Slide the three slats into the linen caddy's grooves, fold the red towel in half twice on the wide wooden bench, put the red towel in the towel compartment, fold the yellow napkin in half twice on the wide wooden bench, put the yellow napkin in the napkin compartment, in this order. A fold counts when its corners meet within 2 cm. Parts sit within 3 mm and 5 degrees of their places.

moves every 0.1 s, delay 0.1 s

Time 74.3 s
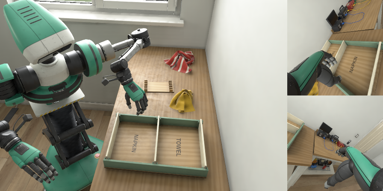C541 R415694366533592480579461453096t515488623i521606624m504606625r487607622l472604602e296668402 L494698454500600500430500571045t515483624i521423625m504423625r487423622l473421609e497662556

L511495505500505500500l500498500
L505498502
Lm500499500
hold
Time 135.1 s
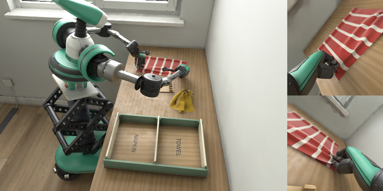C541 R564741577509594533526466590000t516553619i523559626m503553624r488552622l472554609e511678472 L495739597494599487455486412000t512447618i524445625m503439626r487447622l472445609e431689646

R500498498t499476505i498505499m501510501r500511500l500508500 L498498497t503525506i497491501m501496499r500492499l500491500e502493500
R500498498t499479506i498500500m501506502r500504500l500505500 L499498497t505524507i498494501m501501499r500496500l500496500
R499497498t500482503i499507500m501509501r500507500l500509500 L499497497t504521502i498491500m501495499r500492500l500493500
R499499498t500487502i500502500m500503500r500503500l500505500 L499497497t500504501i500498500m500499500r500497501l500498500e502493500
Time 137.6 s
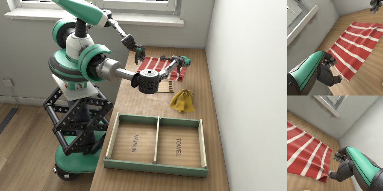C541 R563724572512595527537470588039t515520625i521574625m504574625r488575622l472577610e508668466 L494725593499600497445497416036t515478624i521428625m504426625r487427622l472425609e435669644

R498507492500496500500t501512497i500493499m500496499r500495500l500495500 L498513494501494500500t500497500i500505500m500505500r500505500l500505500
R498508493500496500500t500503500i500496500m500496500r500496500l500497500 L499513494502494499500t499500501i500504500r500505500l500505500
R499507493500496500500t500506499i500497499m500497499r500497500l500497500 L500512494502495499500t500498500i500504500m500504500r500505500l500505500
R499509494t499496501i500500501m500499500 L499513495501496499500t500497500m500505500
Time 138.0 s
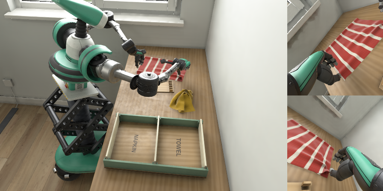C541 R562727569510595528532470590028t516526624i521569625m504571625r488570622l472573610e507671464 L494730590500600500452500412027t515474624i521434625m504431625r487433622l472431609e439671641

R499510497500499500500t500503500i500498500m500499500 L499514497m500501500
R499510499t501510498i500494499m500497500 L499513499500499500500t501489497i500506498m500502499
R499509501t500500501i500499500m500500501 L499511500t500499500i500501500m500501500
R500506501t499495501i500502500m500500501 L499507500t500498500i500502500
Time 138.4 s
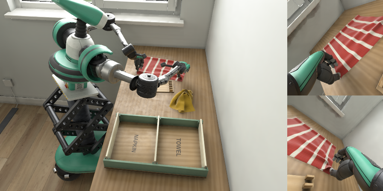C541 R562731568510595528531470590020t516532623i521566624m504569625r488570622l472572610e507672464 L494735589501600500455500411017t516468623i521438624m504434625r487435622l472432609e440674639

R500503500i500504501m500501500 L499504500t500494499i500503500m500503500
Lt500501500i500499500m500499500
Lt499503501i500497500m500500501
R500500500 Lm500499501
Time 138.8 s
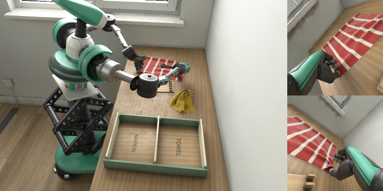C541 R562732568510595528531470590030t515524624i521569625m504569625r488570622l472572610e507672464 L493737589500600500455500411015t516466623i521438625m504435625r487435622l472432609e440675639

hold
hold
R499501500 L500501500501500499500
R499504499 L500502500502500499500
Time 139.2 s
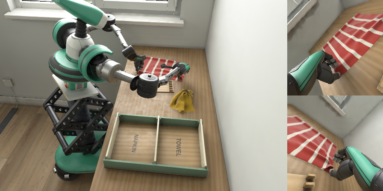C541 R562732568510595528531470590030t515524624i521570625m504569625r488570622l472572610e507672464 L493737589501600500455500411021t515471624i521435625m504435626r487435622l472432609e440675639

R500506499 L501503501503500499500
R501508500 L501504501503500499500
R500509500 L501505501503500498500
R499509499 L500506501503500498500
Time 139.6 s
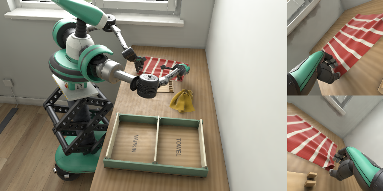C541 R562736568510595528531470590030t515524624i521570625m504569625r488570622l472572610e508673465 L494739590502600504455505411021t515471624i521435625m504435626r487435622l472432609e441675638

R499506499 L499506501
R499504500 L499505500
R499502501 L500504500
L500504501t500501500
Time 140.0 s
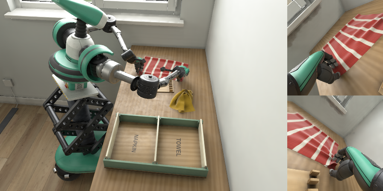C541 R561738568510595528531470590030t515524624i521570625m504569625r488570622l472572610e508674465 L494740590504600506455507411020t515470624i521435625m504435626r487435622l472432609e441676637

R500500500 Lm500501499
Lt501502500
Lt501502501
hold
Rt500502500i500498500m500498500r500498500l500498500 Lt501498500i500501500r500504500l500505500
Rt501505499m500499500 Lt501490498i500505499m500503500r500505500l500506500
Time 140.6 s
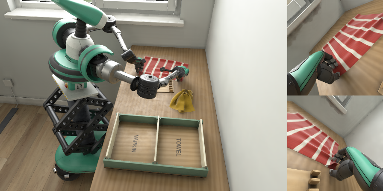C541 R561738568510595528531470590030t515524624i521569625m504569625r488569622l472572610e508674465 L494740590504600506455507411020t515470624i521435625m504435625r487435622l472433609e441676638

Rt500503500i500498500m500499500r500498500 L501503502t502482494i500509497m500505498r500505500
Rt500504500i500498500r500497500l500497500 L501503502t503474490i499514496m500508498
Rt501511497i500494498m500497499r500495500l500495500 L501502502t503478490i499512496m500507498r500502500l500502500e500497499
Rt500503500i500496500m500496500r500496500 Lm500506498r500502500
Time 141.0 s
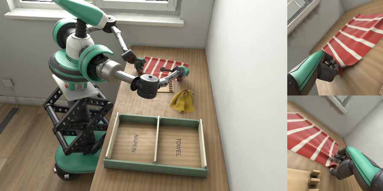C541 R561738568510595528531470590021t515530624i521566625m504568625r488566622l472568610e508674465 L494741591504600506455507411000t516450618i520444623m504442623r487440622l472438609e441676638

Rt500502500i500496500m500496500r500496500l501495500 L500501500t502490495i500509497m500504499r500503500l500503500
Rt499498502m500497501 L500501501t502491496m500503499r500503500l500503500
Rt500501501i500496501m500496501r500496500l500496500 L501501502t499515507i500495502m500496503r500501500l500501500
Rt500503500i500496500m500496500 Lt499514506i500494502r500501500l500501500
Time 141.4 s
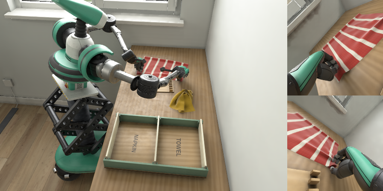C541 R561738568510595528531470590015t515532624i521562625m504563626r488561622l473563610e508674465 L495741591504600506455507411000t516451619i521445623m504445623r487443622l472442609e441675638

Rt500505500i500495500m500495500r500496500l500496500 L501501501t500505503i500498501m500498502r500501500l500501500
Rt500504499i500497499m500498499r500494500l500495500 L501501502t500505503i500497502m500499502l500501500
Rt501515495i500492497m500496498l500495500 Lt500502503i500500502m500502502r500503500l500503500
Rt503529486i499484493m500492496r500495500l500495500 L501502502i500501501m500502501r500505500l500505500
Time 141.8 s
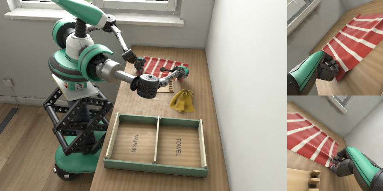C541 R561738568510595528531470590003t515539623i521556625m504559625r488555622l472558610e508674465 L495741591504600506455508411000t515458623i521442625m504444625r487445622l472443609e441675638

Rt505536480i499480491m500489496 Lt500499501i500504500m500504500r500505500l500506500
Rt505531482 L500504502t500497500i500505500m500504500r500506500l500506500
Lt501496500m500504500r500505500
Rt506530482i501479490r500499500l500499500 Li500505500m500504500
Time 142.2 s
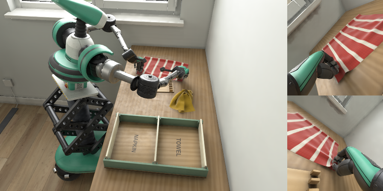C541 R561738568510595528531470590000t514545621i518556625m503554623r488553622l472554610e508674465 L495740592504600506455507411000t514457625i521446626m504448625r487451622l472450609e440675638

Ri501478490m501492497 L500504501t501501500i500506499m500505500l501501500
Rr500498500 Li500507499m500505500
Rt506530482m501491496l500499499 Lt502484494i499509496m500504498
R501500501i498478490 Lt504469486i498515493m501507496
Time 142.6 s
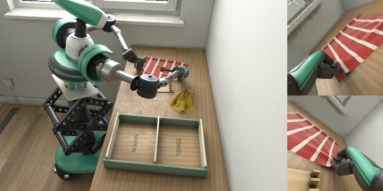C541 R561738568510595528531470590000t514547621i521555625m504555624r488551622l472553609e508674465 L495740592504600506455508411000t514459625i521451625m504451626r487453622l473451609e440675638

Rl500499500 Lt507456475i498521488m501510493
Lt507461477i496521489
Rm501490496r500499500 Lt506467479i495517491m500509495
Rt506529482l501499500 Li496518490
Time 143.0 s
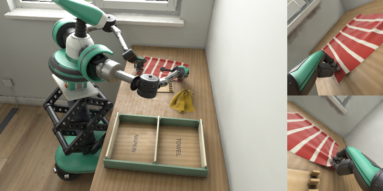C541 R561738568510595528531470590000t515547621i523554625m503555624r488550622l472552609e508674465 L495741592504600506455508411000t514449622i522453624m505451624r487453622l473451609e440675638

hold
L499502501
R500498500m501490495 L499500501
R501496500 L499497501501500500500
R502493500i496478489 L500492501502500499500
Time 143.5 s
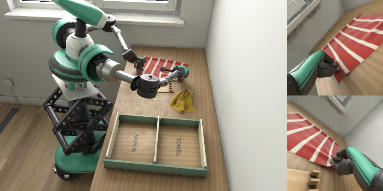C541 R561738568510595528531470590000t515548621i523554625m503554624r488550622l473552609e508674465 L495740592504600506455508411000t514447622i522453624m504451624r487453622l473451609e440675638

R502489501m502490495l500499500 L500488501502500499500
R502487501r500499500 L499485502503500499500
R501487501 L499485502503500498500
R501488501 L499487502503500498500
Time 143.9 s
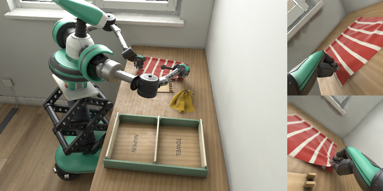C541 R562733569510595528531470590000t515548621i523554625m503554624r488549622l473551609e508672465 L495735593506599510455512412000t514447621i522452624m504451624r487453622l473451609e440672638

R501490501t505529482 L499490502t504488494i498509496m501504498r500496500l500496500e501491499
R501494500e501496501 L500493501501500499500
R501497500 L500495500501500500500t504487493e501490498
Lt504483491i497511495m500506498
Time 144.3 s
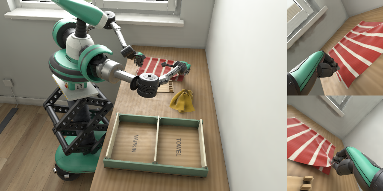C541 R563730569510596528531470590000t515548621i523554625m503554624r488549622l473551609e508671465 L495731594507599513455515412000t514449622i522452625m504451624r487450622l473447609e441668638

L500499500t504481490i497512495
Li498512494m500506497
Lt505486493i500509496m501505498
Lt505490496i501507497m501504499
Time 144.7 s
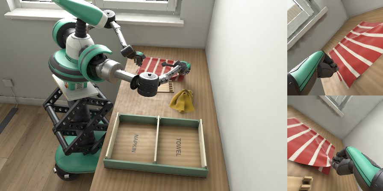C541 R563730569510595528531470590000t515548621i523554625m503554624r488549622l473551609e508671465 L495731594507599513455515412000t512449622i520453624m503451624r487449622l473447609e441668638

Lt505484492i499510496m502505498
R499499499
Lt504487494i499508496m501504498
Lt504488494
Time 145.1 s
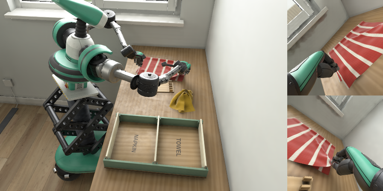C541 R563729569510595528531470590000t515548621i523554625m503554624r488549622l473551609e508671465 L495731594507599513455515412000t513449622i521452625m504450625r487449622l473447609e441668638

Lt504486493i499508496m500505498
Lt505480489i498512494m501507497
Lt506476486i498514493m501508496
Lt506477487
hold
Li499514493
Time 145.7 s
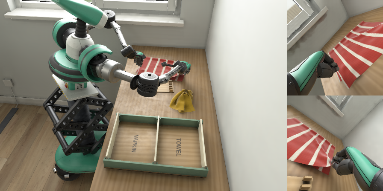C541 R563730569510595528531470590000t515548621i523554625m503554624r488549622l473551609e508671465 L495731594507599513455515412000t513448621i521453624m503450624r487449622l473447609e441668638

hold
L500500500t506479488i499512494m501507497
L500501499t504490495i499505497m501503498r500498500l499498500
L500503496499500500500t503506501i499497500m501498500r500496500l500497500
L500505493498500500500t502520504i500487502m501490501r500490500l500492500
L501506490498500501500t502514504i500492502m500495501r500496500l500497500
L501508489498500501500t502518504i501487502m500490502r500493500l500494500
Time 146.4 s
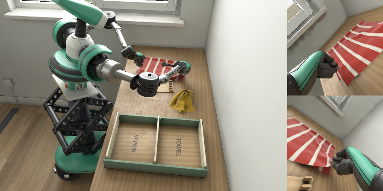C541 R563730569510595528531470590000t515548621i523554625m503554624r488549622l473551609e508671465 L495733591506599511455513412000t512450620i521451623m503445624r487442622l473441609e442669636

L500510490498500501500t503515504i500490502m500496501r500499500l500498500
L499511494t503516502i500488501m501493500r500493500l500493500
L499510497t501514500i499488500m501489499r500490500l500489500
L500508499m501489500r500490500l500489500
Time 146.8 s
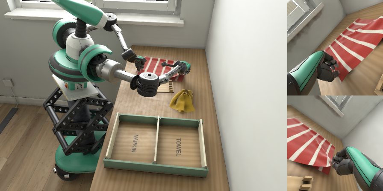C541 R563730569510595528531470590000t515548621i523554625m503554624r488549622l473551609e508671465 L495738588505599510455511411018t515470624i521436625m504436625r487436622l473434610e443672634

L500505500i500493500m500493500r500493500
hold
hold
hold
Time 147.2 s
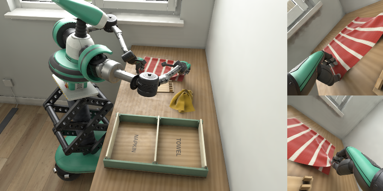C541 R563729569510595528531470590000t515548621i523554625m503554624r488549622l473551609e508671465 L495739588505599509455511411032t515477624i521429625m504429625r487429622l473427610e443673634

hold
L500501500499500501500
L501502500
L501504500499500500500
L500505500499500500500
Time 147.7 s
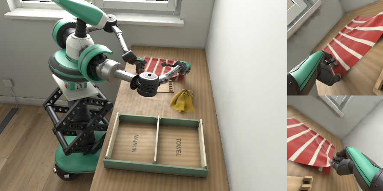C541 R563729569510595528531470590000t515548621i523554625m503554624r488549622l473551609e508671465 L496740588505600508455509411032t514477624i521429625m504429625r487429622l473427610e443674634

L500504501499500501500
L500505501499500501500
Lt500501501
L500505501t501501501
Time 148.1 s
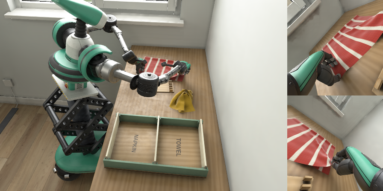C541 R563729569510595528531470590000t515548621i523554625m503554624r488549622l473551609e508671465 L496740588504600506455507411032t515476624i521429625m504429625r487429622l473427610e443674635

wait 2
Lt501499500r500505500l500504500
L500505501502500500500t501493499i500504500m500502500r500506500l500505500
L500505501502500499500t501497500i500503500m500504500r500503500l500503500
L500505501502500499500t501491498i499504499m500503499r500502500l500503500
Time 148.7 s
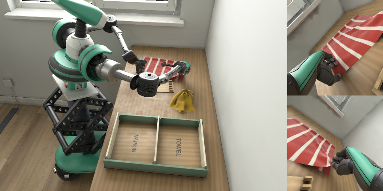C541 R563729569510595528531470590000t515548621i523554625m503554624r488549622l473551609e508671465 L496740588504600507455508411027t515473623i521432625m504431625r487434622l473431610e443674635

Lt500501501i500501500m500502500l500501500
Lt500499501i500504500m500504500r500503500l500503500
L500504501502500499500i500502501
Lt500499501i500504500m500505500r500503500l500503500
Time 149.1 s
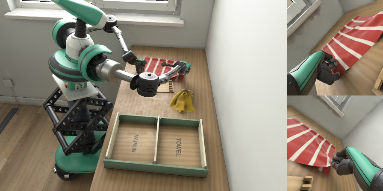C541 R563729569510595528531470590000t515548621i523554625m503554624r488549622l473551609e508671465 L496740588505600508455510411020t514471623i521435625m504435625r487436622l473433610e443674634

L499505501502500500500t501498501i500503500
Li500504500m500504500r500503500l500503500
L500505502502500500500t500498501i500503500
Lt501494498i500503499m500502499r500505500l500505500
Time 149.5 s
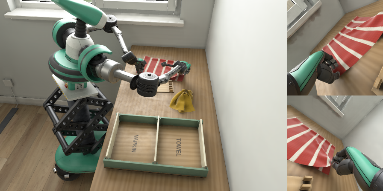C541 R563729569510595528531470590000t515548621i523554625m503554624r488549622l473551609e508671465 L496740588506599509455511411015t515469624i521439625m504439625r487438622l473436610e443674634

L500505502502500499500t502479492i499511496m500506497r500506500l500506500
Lt504467485i499518493m500510496e501498497
Lt504468483i499518492m501510496
L499501500501499500500t504472485
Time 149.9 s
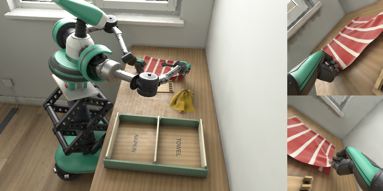C541 R563729569510595528531470590000t515548621i523554625m503554624r488549622l473551609e508670465 L496741588506599511455513412000t516457621i520444624m504443624r487444622l473442610e444673633

Lt504473484i499518492m501509496r500502500l500502500
L499502500501500499500t504473484m500510496
Lt505473484i501519492r500502500
Ll500501500
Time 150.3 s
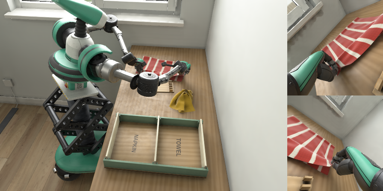C541 R563730569510595528531470590000t515548621i523554625m503554624r488549622l473551609e508670465 L496741588507599512455514412000t515455620i516443624m504443623r487446622l472444610e444673633

Lr500501500l500501500
Lt505472484m501510496
Li503520491r500501500l500501500
L500500500m501511496
L500498500i501521491l500501500
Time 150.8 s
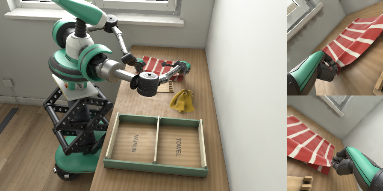C541 R563729569510595528531470590000t515548621i523554625m503554624r488549622l473551609e508670465 L496741588507599513455515412000t518455621i525444624m505442625r487447622l472445610e444673633

L499494501t502472483m500512495r500501500
L498490502t501471483m500512495l500501500
L498486503501500500500i496522491r500502500l500502500
L499483504i497522490
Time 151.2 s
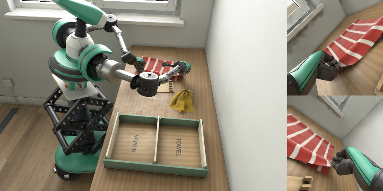C541 R563730569510595528531470590000t515548621i523554625m503554624r488549622l473551609e508670465 L495738589507599513455515412000t518454620i523443625m504447624r487448622l472446610e443672634

L500484504i497523490m500509496e498487503
L500487504t504472483e498484502
L500491503e499486501
L499494502t503471483i498524489m501508496r500501500l500501500
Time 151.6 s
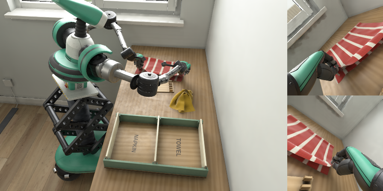C541 R563729569510595528531470590000t515548621i523554625m503554624r488549622l473551609e508671465 L495731591507599513455515412000t518453620i523443626m503449623r487450622l472448610e442666635

Le500494499
Lm501508496
Li499525489r500501500
Ll500501500
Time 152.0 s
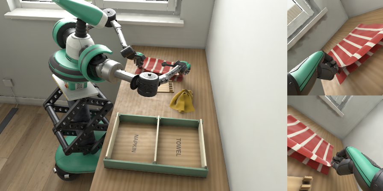C541 R563729569510595528531470590000t515548621i523554625m503554624r488549622l473551609e508671465 L495731591507599513455515412000t517452621i520442626m503449624r487451622l472449610e442664635

L500500500i499526488
Lt503471482m502508496r500501500
Lm502508496
hold
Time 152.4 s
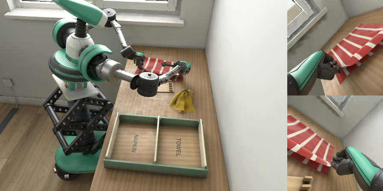C541 R563730569510595528531470590000t515548621i523554625m503554624r488549622l473551609e508671465 L495731591507599513455515412000t518453621i522442626m503450624r487452622l472450610e442664635

Li497526488
hold
R500498501 L500498501
R500496502 L500497502501500499500
R501492504501500500500 L500493504502501499500
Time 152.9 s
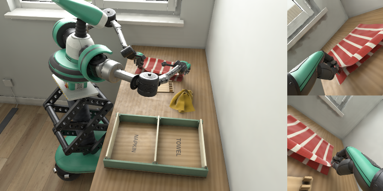C541 R563728569510595528531470590000t515548621i523554625m503554624r488549622l473551609e508671465 L495730592508599514455516412000t518453621i522442626m504450624r487452622l472450610e442664635

R502489508 L501490506502502499500
R503485511502501500500 L502486509502502499500
R504482512502501499500 L503484512503502498500
R504481513502501499500 L503483513504502498500
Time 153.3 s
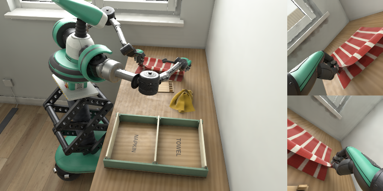C541 R564723573510595530532468589000t515548621i523554625m503554624r488549622l473551609e509669467 L496725595510598517453520414000t518453621i522442626m504450624r487452622l472450610e440660637

R504482513502501499500 L503482512504502498500
R504482513502501499500 L503481512504502498500
R504481513502502499500 L503482512504502498500l500501500e492486506
R503481514502502499500 L503482512503502497500
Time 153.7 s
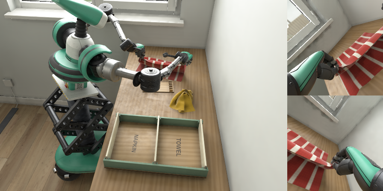C541 R566715579512594533533465588000t515548621i523554625m503554624r488549622l473551609e511667470 L498717601514596522451526417000t518453621i522442626m504450624r487452622l472450610e437655640

R503482514502501499500 L503482513503502498500
R504481514502501499500 L503481514504502498500e490484504
R504483515502501499500 L503482514504502498500e489477502
R505483515502501499500 L503483515504502497500
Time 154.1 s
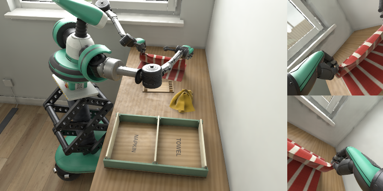C541 R568707586514593535534462586000t515548621i523554625m503554624r488549622l473551609e512664475 L500709607518595527450532420000t518453621i522442626m504450624r487452622l472451610e432648642

R505486516502502499500 L503486517503502498500e488487505
R506486518502502499500 L504487519503502498500
R506487520502502499500 L505488519503502498500
R505487520 L505488518503502498500
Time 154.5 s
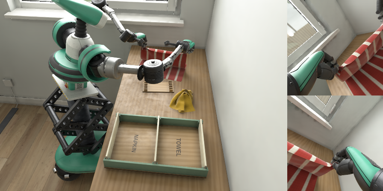C541 R570701595516591537536459584000t515548621i523554625m503554624r488549622l473551609e515662481 L502702616522593531448538423000t518453621i522442626m504450624r487452622l472451610e427644645

R505488520502502499500 L504489518503501498500
R506488520502502499500 L504490517503501498500
R506489520e503492519 L505490517503501498500
R506493520502501499500 L506494518503501498500
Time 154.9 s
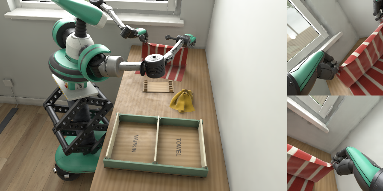C541 R573696604517591539537458583000t515548621i523554625m503554624r488549622l473551609e516660490 L504698624525590535448543426000t518453621i522442626m504450624r487452622l472451610e422642648

R506496520503502498500 L506498520503501498500
R506502519503501498500 L505503519503501498500
R505505517503500498500 L504506517503501497500e495501504
R504507513 L503507512
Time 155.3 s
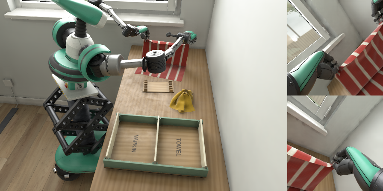C541 R575697611519589542537454581000t515548621i523554625m503554624r488549622l473551609e518660497 L506699631528588538448547428000t518453621i522442626m504450624r487452622l472451610e419643650

R503504508502501499500 L502504507501500499500
R501503504 L500502504
R500500501501500499500
L500500500
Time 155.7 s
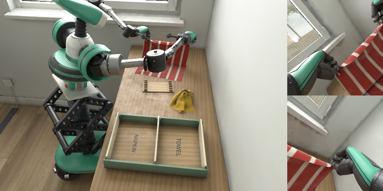C541 R576698614520588544537452580000t515548621i523554625m503554624r488549622l473551609e518661499 L507701633528588538449548429000t518453621i522442626m504450624r487452622l472451610e419644651

R500499499 L500500499
hold
hold
hold
